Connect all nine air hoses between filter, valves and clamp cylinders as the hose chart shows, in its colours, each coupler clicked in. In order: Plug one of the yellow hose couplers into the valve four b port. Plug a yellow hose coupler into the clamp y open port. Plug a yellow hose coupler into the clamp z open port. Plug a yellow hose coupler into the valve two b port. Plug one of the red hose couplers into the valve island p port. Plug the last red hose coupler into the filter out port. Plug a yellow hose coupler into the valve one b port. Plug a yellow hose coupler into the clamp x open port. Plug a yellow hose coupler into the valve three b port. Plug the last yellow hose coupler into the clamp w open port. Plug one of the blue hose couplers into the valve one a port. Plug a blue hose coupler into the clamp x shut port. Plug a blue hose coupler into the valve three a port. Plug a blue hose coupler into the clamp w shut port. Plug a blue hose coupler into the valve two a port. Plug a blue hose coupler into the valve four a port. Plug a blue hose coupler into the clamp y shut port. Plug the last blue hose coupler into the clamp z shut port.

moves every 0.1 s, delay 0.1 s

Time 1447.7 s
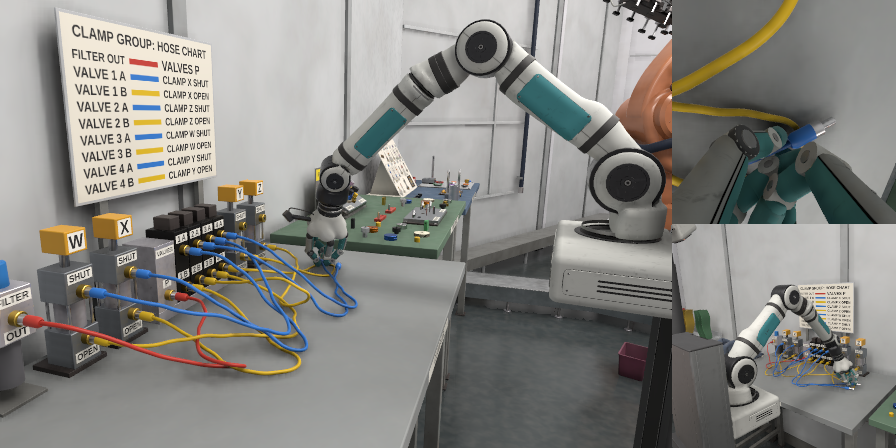C512 R490591564487593535584492553017t500490648i480506593m517523646r494509647l513504624e571469510

R501494500
R501494500
R501494500
R501494500
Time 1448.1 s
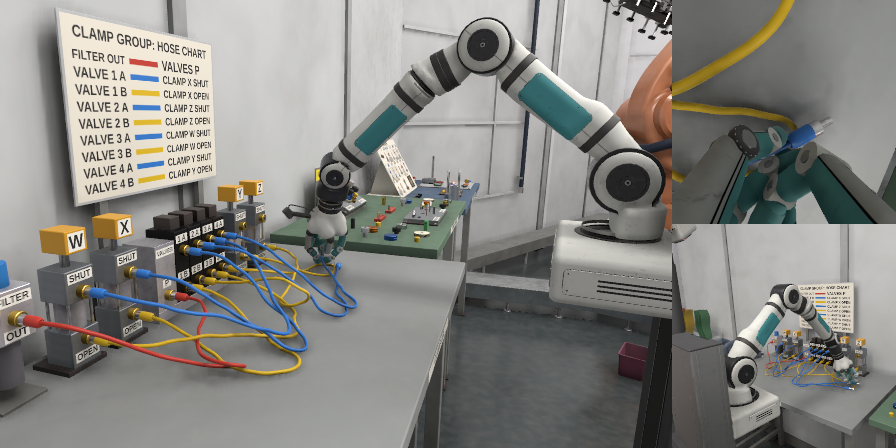C512 R490590564487593535584492553017t500490648i480506593m517523646r494509647l513504624e572468510

R501494500
R501495501
R501496501
hold
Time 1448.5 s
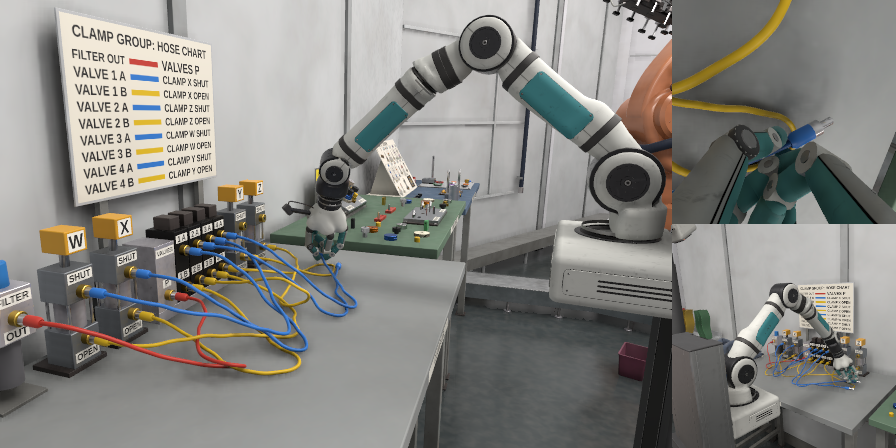C512 R490588564487593535584492553017t500490648i480506593m517523646r494509647l513504624e573467510

R502498500
hold
hold
hold
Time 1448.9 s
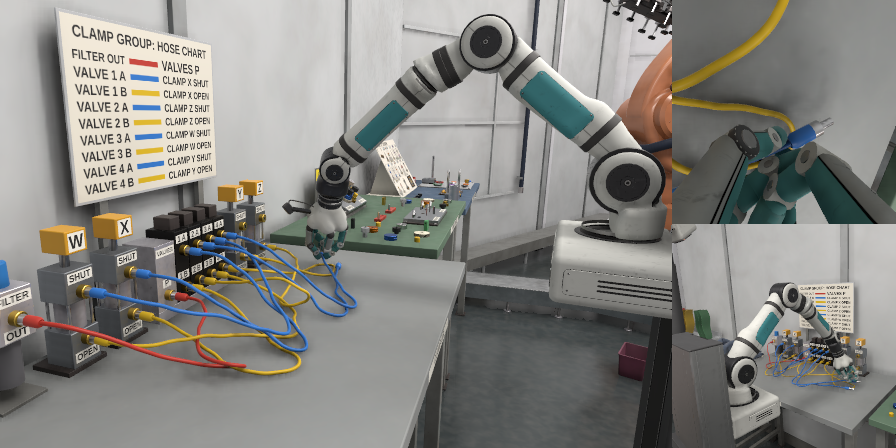C512 R490587564487593535584492553017t500490648i480506593m517523646r494509647l513504624e573467509

R501497500500499500500
R501495500500498500500
R501491499500497501500
R501488499500495501500
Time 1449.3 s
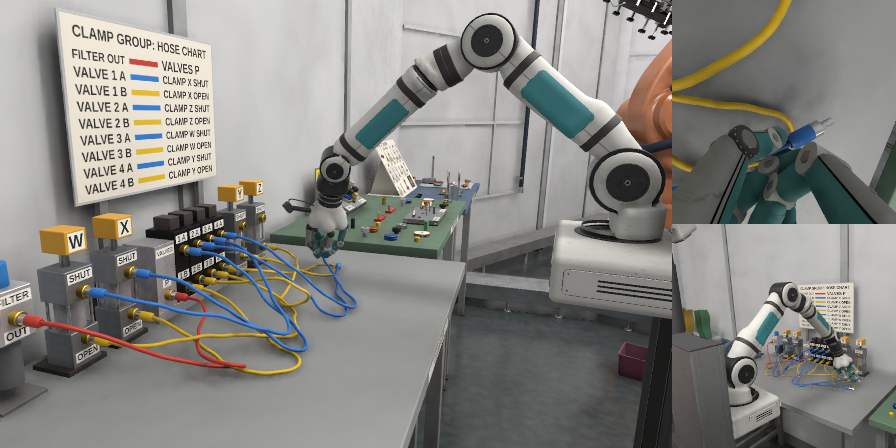C512 R490585564486593535583492556017t500490648i480506593m517523646r494509647l513504624e574466509

R500486497499494500500
R498486495499493500500
R496484494500491501500
R495483492500490500500
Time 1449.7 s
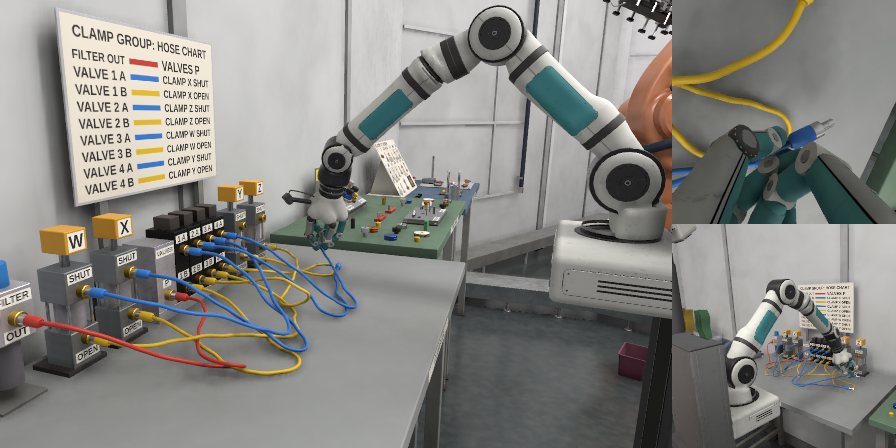C512 R489579561481593533576493565017t500490648i480506593m517523646r494509647l513504624e577462508

R494482492500489500500
R493483491500489500500
R493486491500489500500
R492488491499489500500
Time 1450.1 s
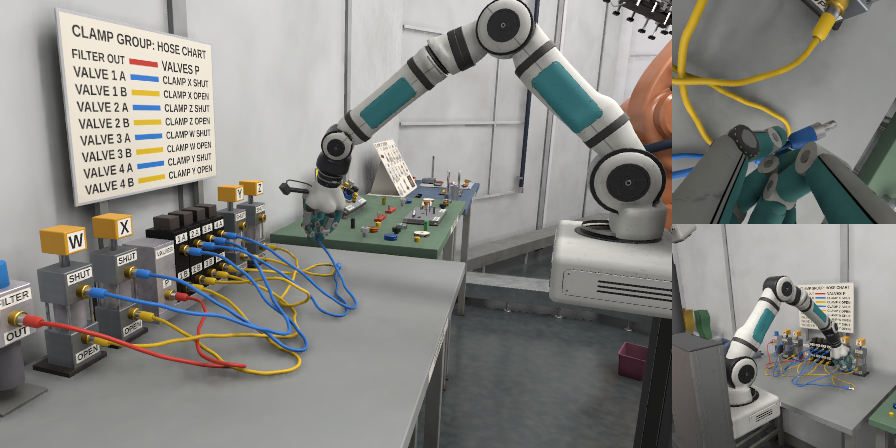C512 R485572557476593529564492576017t500490648i480506593m517523646r494509647l513504624e580460506

R492491491499489500500
R492492491500489500500
R492493490500489500500
R492492490499489500500
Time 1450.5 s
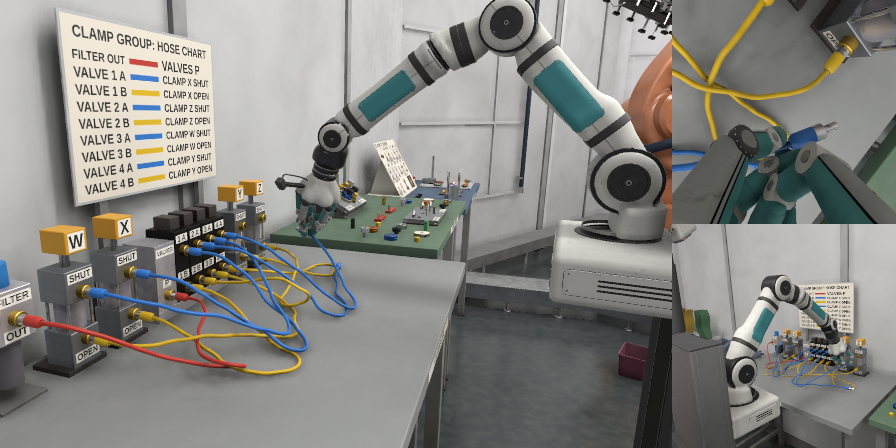C512 R481569553472593525550492586017t500490648i480506593m517523646r494509647l513504624e580459505

R492492490499489500500
R491493490499490500500
R491493490500489500500
R492494491500489500500
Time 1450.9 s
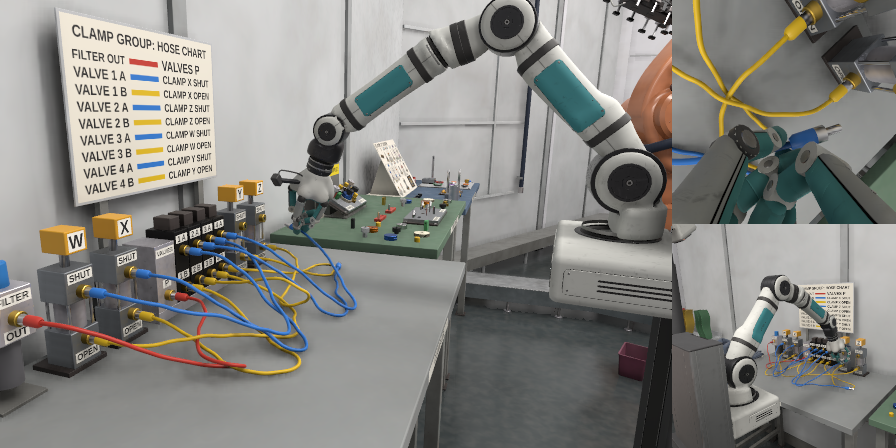C512 R476566548469593519535493593017t500490648i480506593m517523646r494509647l513504624e579459504

R492494492499489500500
R491496492499489500500
R490498492500489500500
R490499493500489500500
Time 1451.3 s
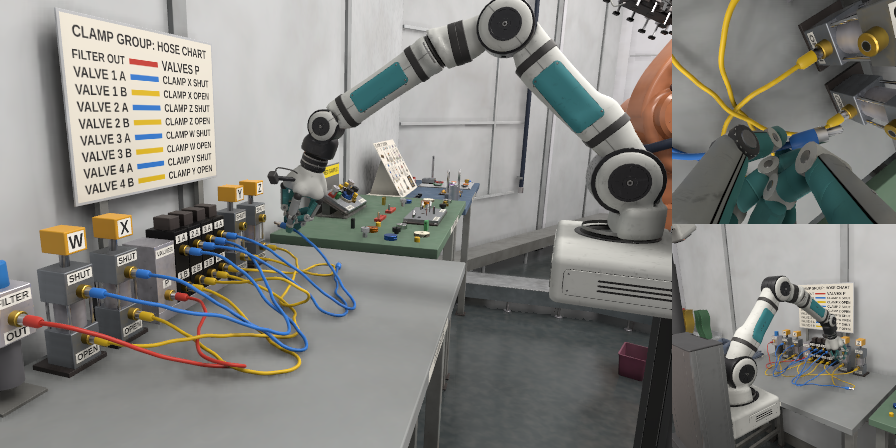C512 R471565544467593513519493598017t500490648i480506593m517523646r494509647l513504624e578460504

R491499494499489500500
R490498494499490500500
R491499494500490500500
R491498495500490500500
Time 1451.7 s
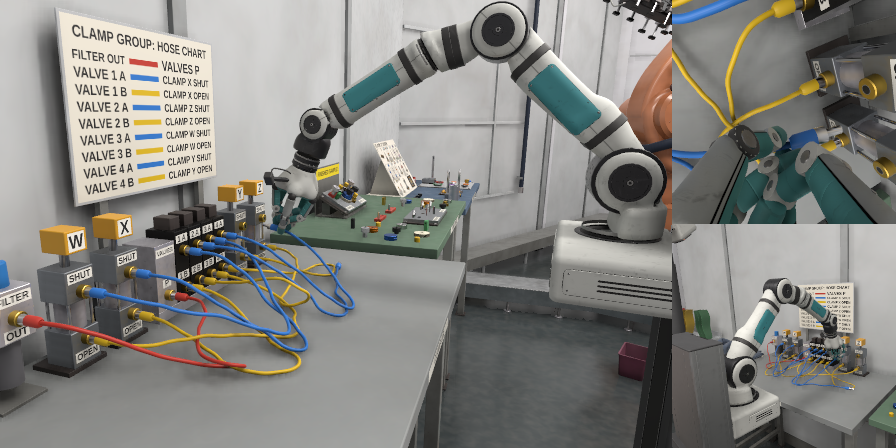C512 R466565541465594507503493600017t500490648i480506593m517523646r494509647l513504624e575463505

R492498497500492500500
R493499500500495500500
R495499501500497500500
R498499501500498500500
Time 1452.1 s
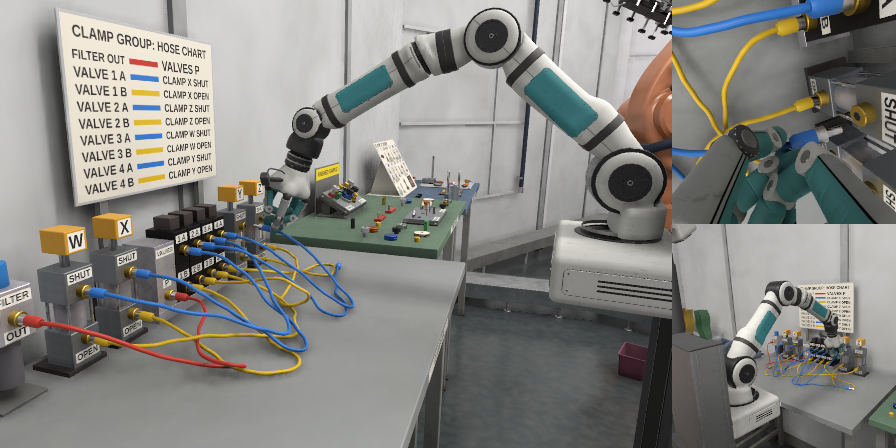C512 R463565540465594504494493600017t500490648i480506593m517523646r494509647l513504624e573465505

R500499501
hold
hold
R500498501499500499500
R498498501499501498500
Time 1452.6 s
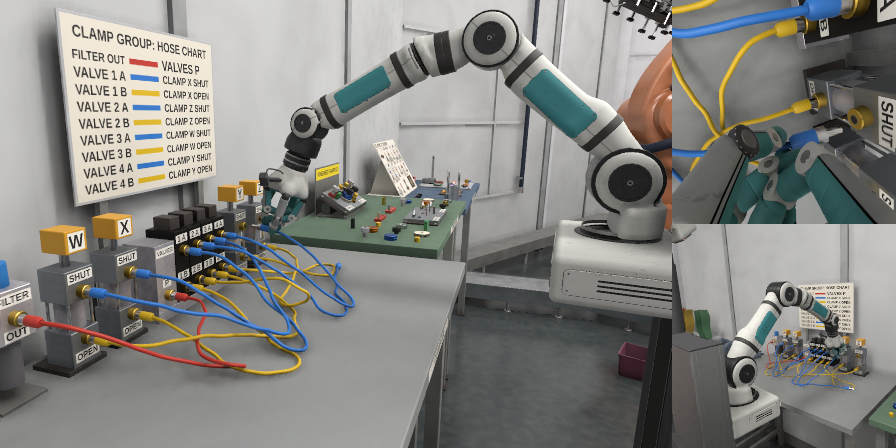C512 R462565540466594504493493600017t500490648i480506593m517523646r494509647l513504624e572466506

R497498501499501497500
R497498501499501496500
R497498501498501495500
R497498501498501495500
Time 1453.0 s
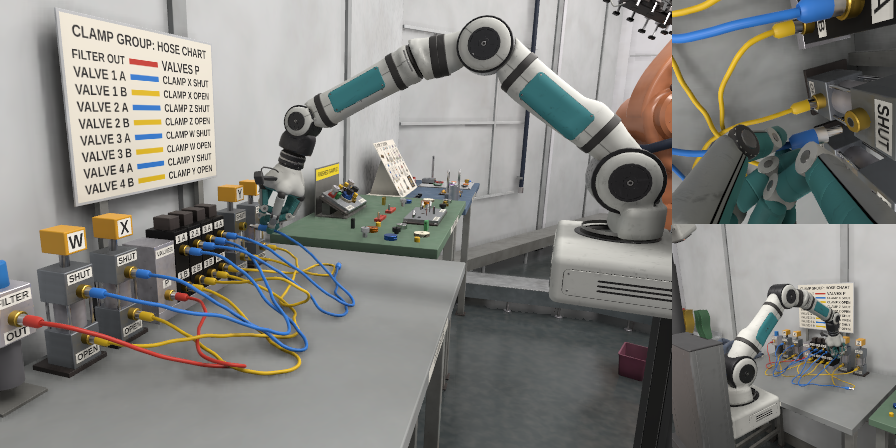C512 R461565541471596503494495600017t500490648i480506593m517523646r494509647l513504624e569470507

R497498501499501496500
R498497501499501497500
R500498500
hold
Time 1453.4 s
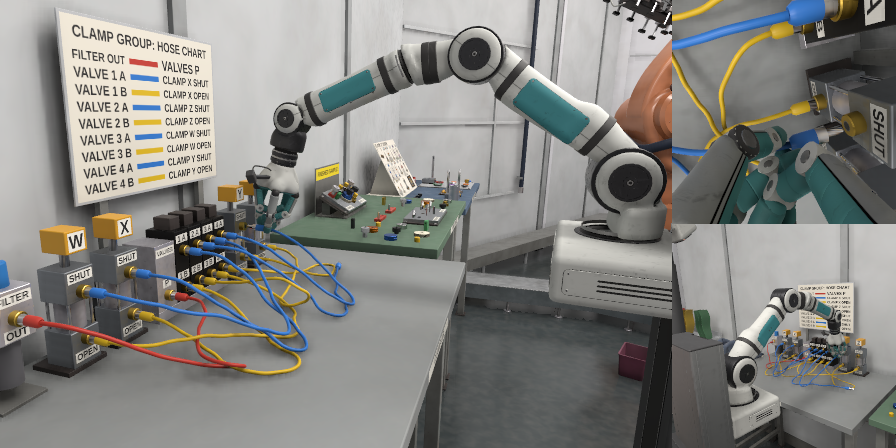C512 R459564541477597501495498600017t500490648i480506593m517523646r494509647l513504624e566473507

hold
hold
R500499501
R499499501
hold
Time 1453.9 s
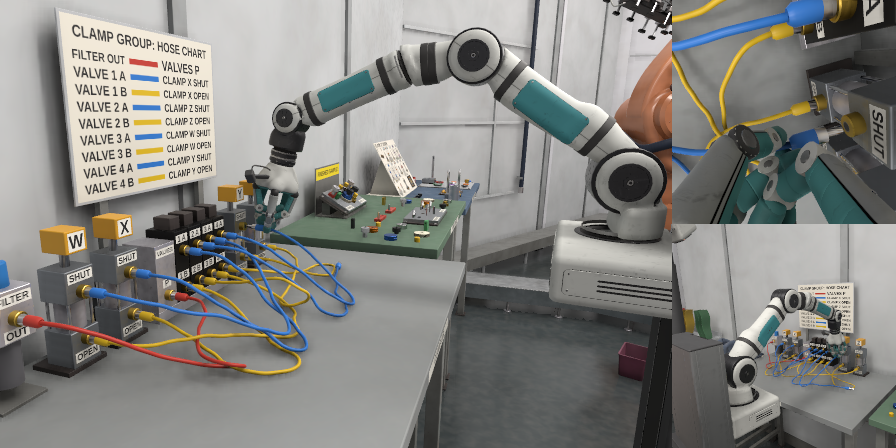C512 R459564541477597501495498600017t500490648i480506593m517523646r494509647l513504624e566473507

R500499501
R499499501
R499499501
R499498501
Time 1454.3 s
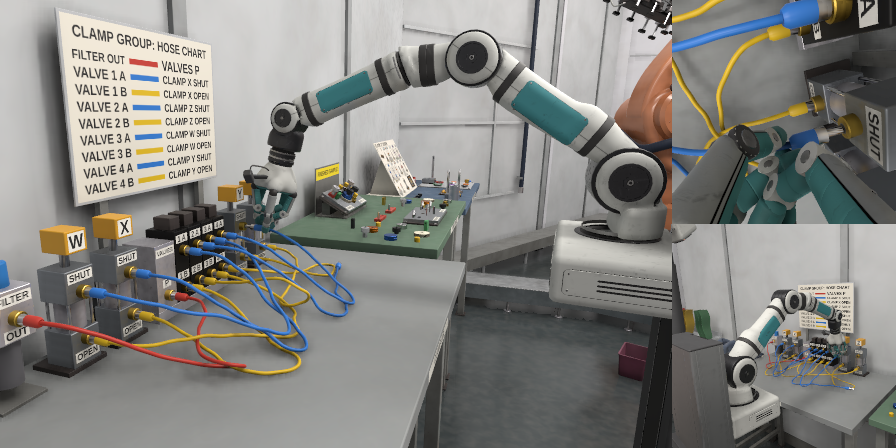C512 R458565541477597501495498600017t500490648i480506593m517523646r494509647l513504624e565474508

R499498501
hold
R500499501
hold
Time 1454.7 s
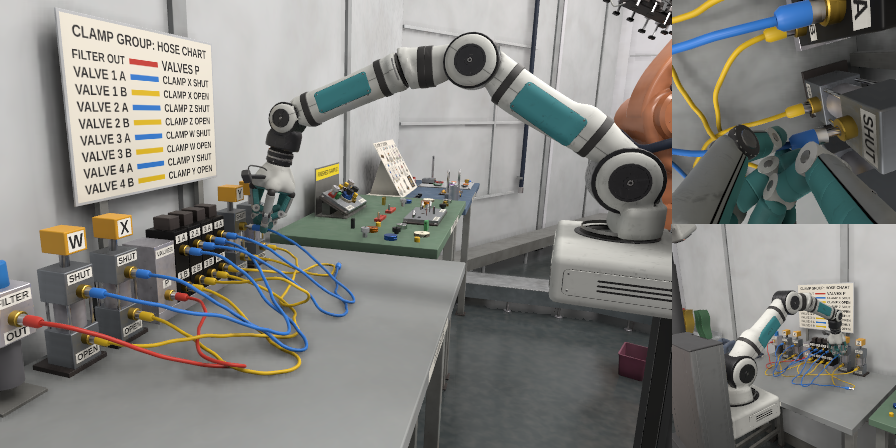C512 R457564541477597501495498600017t500490648i480506593m517523646r494509647l513504624e565475508

hold
hold
R501498501501500502500
R501498501501501503500
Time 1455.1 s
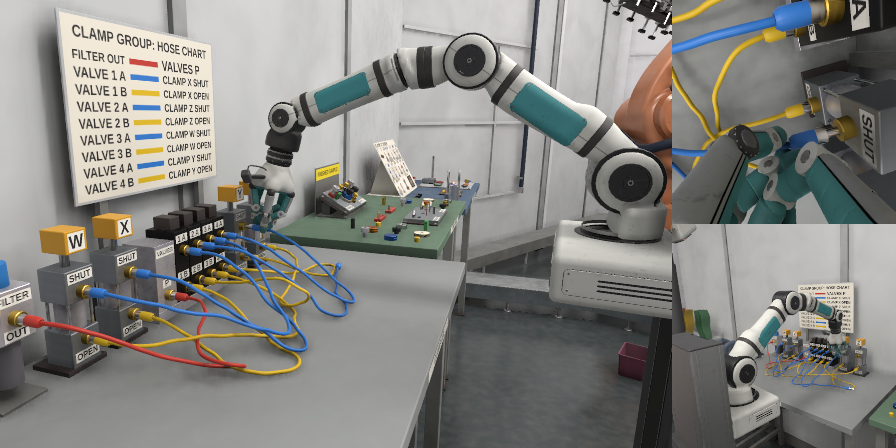C512 R457564541476597501495498600017t500490648i480506593m517523646r494509647l513504624e564475508

R502498500501503504500
R502499500501503505500
R502500501502502505500
R502499501502503504500
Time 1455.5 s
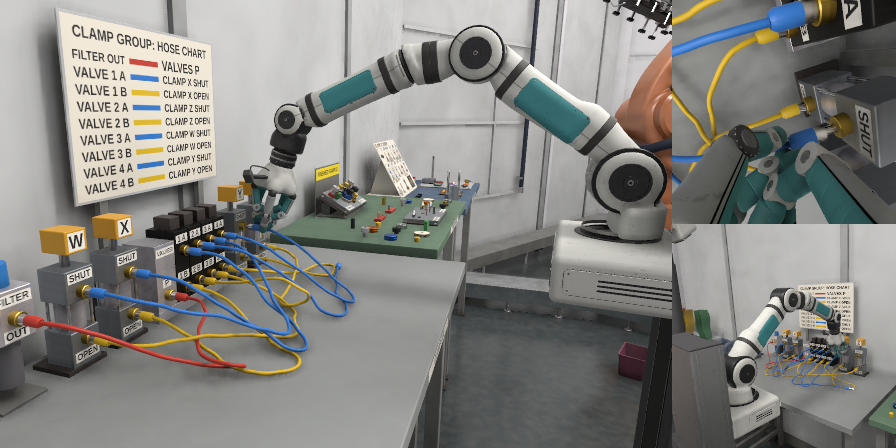C512 R457564541469595505499495600017t500490648i480506593m517523646r494509647l513504624e567471507

R501499501502503504500
R501499501502502504500
R501499501501501503500r503496498
R500499501500501502500
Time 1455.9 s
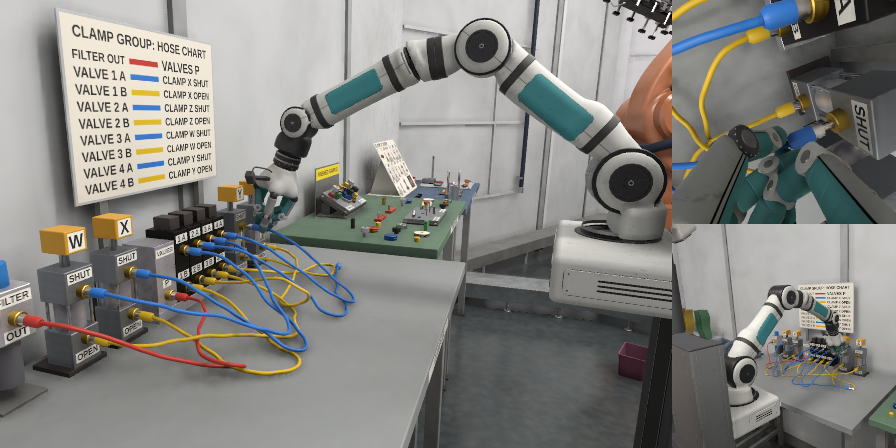C512 R457564541465593508503492600017t500490648i480506593m517523646r494509647l513504624e569469505

hold
R500498501
Rt500504498
Rt500505497
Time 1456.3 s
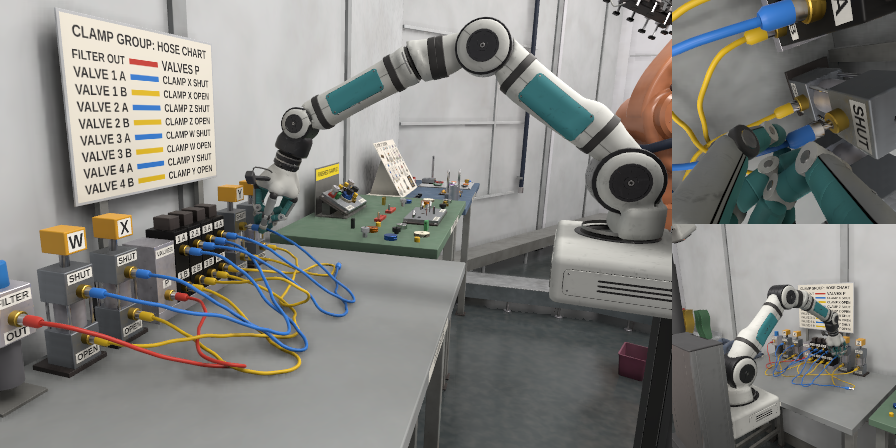C512 R457564542464593508504493600017t500489648i480506593m517523646r494507647l513504624e569469505

hold
R500499502
hold
R499499503
R499499503
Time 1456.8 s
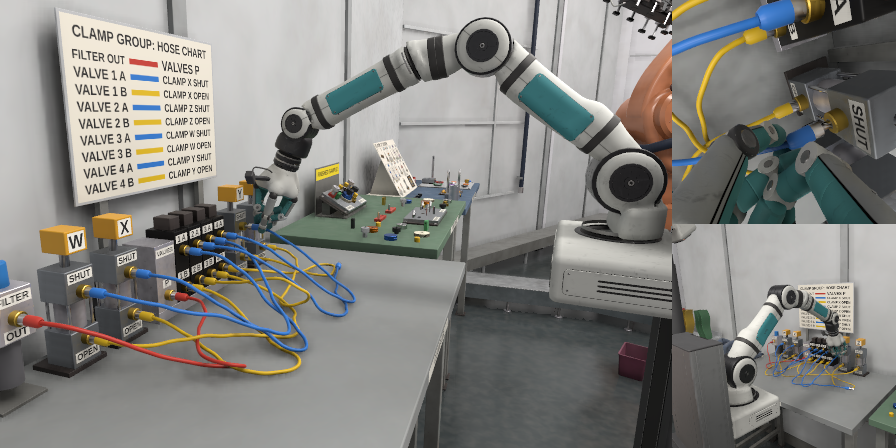C512 R457564542464593508504493600016t500489648i480506593m517523646r494507646l513504624e569469506

R499499503
R498500502
Rr505496497
R500499501r504497498
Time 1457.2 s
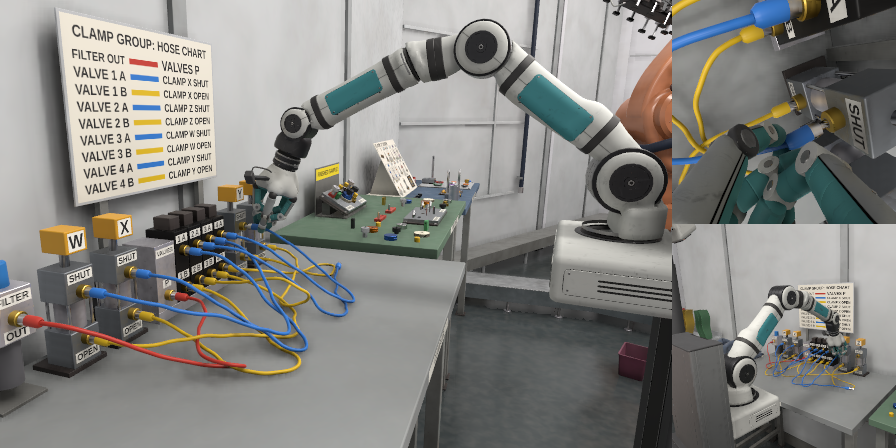C512 R456565543464593508504493600016t500489648i480506593m517523646r494507646l513504624e568470506

Rr503498499
hold
hold
R500499501
R499499501
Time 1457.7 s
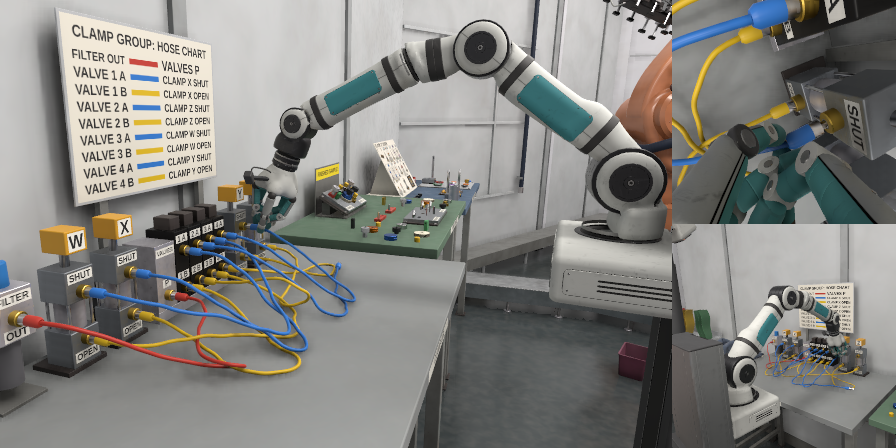C512 R456565543464593508504493600017t500489648i480506593m517523646r494506647l513504624e568470506

R498498501
R497498502
R497498502
R497498502t500510494r507498497
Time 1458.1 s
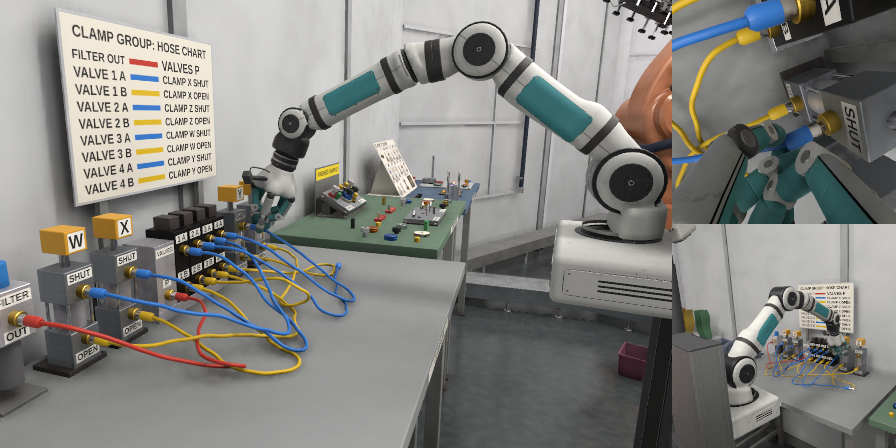C512 R455565543465593508504493600017t500488648i480506593m517523646r492506647l513504624e568471506

Rt500511493r511497495
Rt500512492r514497493
Rt500514491r517496491
Rt500516490r519494490
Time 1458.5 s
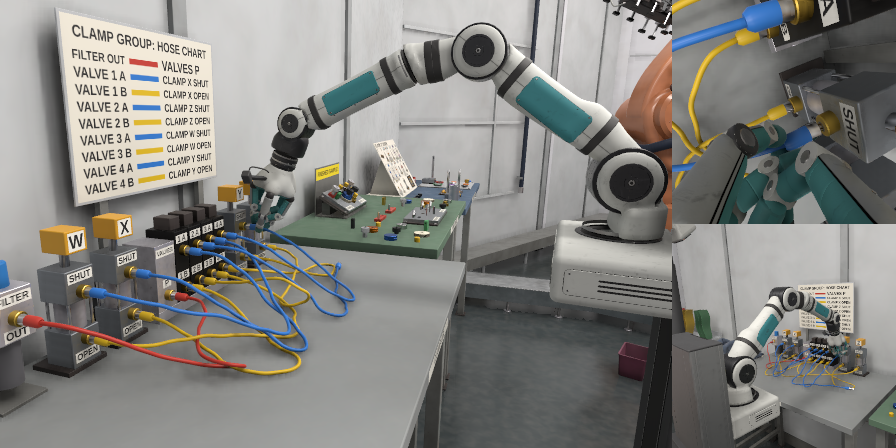C512 R455564543465593508503493600016t500490647i480506593m517523646r492506646l513504624e567471506

Rt500518488r519495491
R497498502t500520487r518496493
R496498503
R495498503
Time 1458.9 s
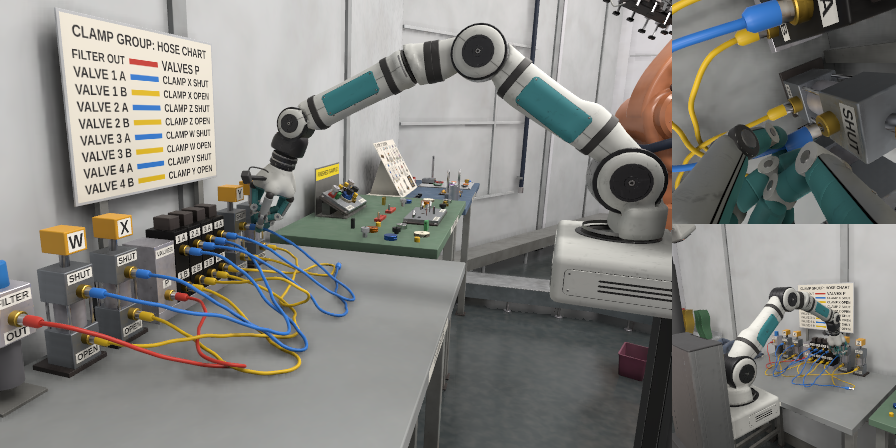C512 R455565543465593508503493600016t500490648i480506593m517523646r492507647l513504624e567472506

R495498503
R494497503
R494497504t500503497r507496497
Rt500501498r511495496
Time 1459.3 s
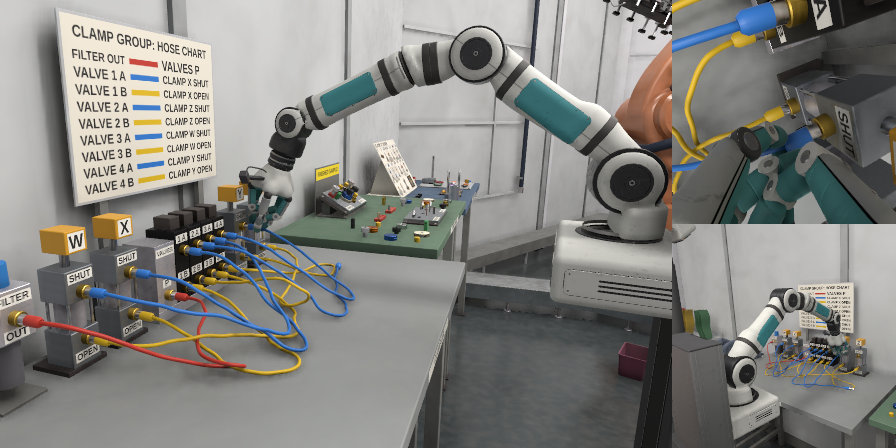C512 R453565543465593508503493600017t500490648i480506593m517523646r492507647l513504624e566473507

Rt500500498r513495495
Rt500503497r517496494
Rt500507496r519495492
Rt500513493r519495490
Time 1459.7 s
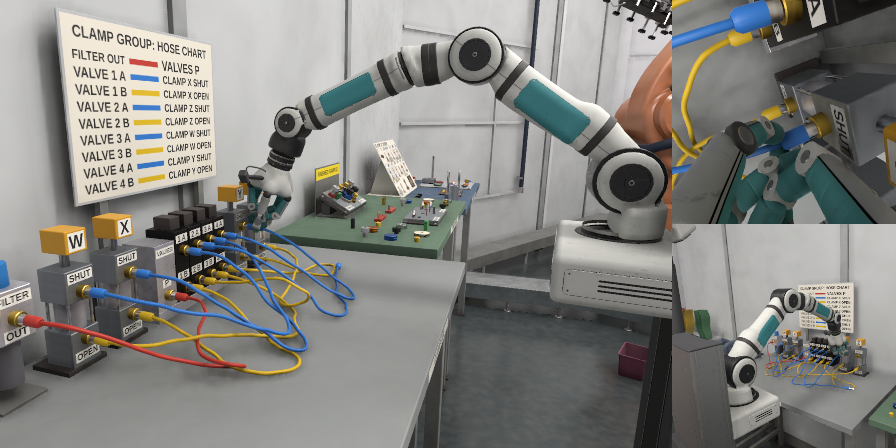C512 R453564544465593508503493600017t500486648i480506593m517523646r493504647l513504624e566473507

R499498500
R500498499
R502498500
R503498499
R504498499r504499498
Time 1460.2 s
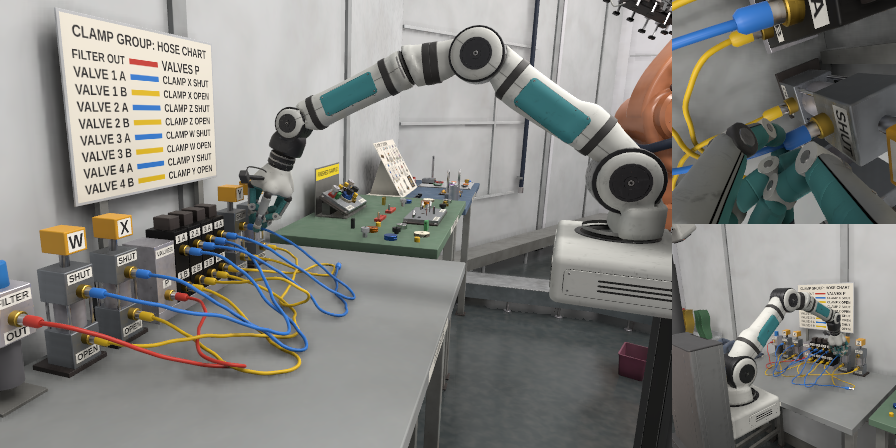C512 R454564543465593508504493600017t500488647i480506593m517523646r493505647l513504624e567472507

R505499499t500514492r507499497
R506499499t500516490r509497495
R507499499t500518489r506497497
Rt500513492r504497498
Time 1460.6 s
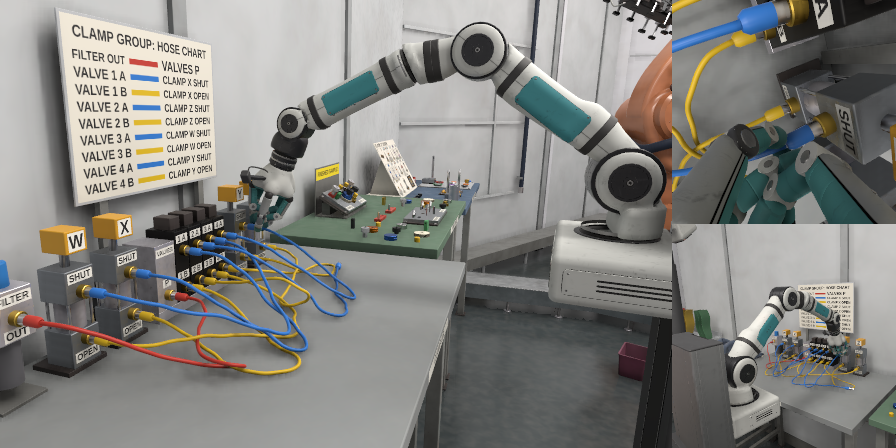C512 R454564543464593508504492600016t500491646i480506593m517523646r494509647l513504624e568470506

R505499500t500505497r503496498
R505499500t500502499
Rt500501500
Rt500491501r495503500
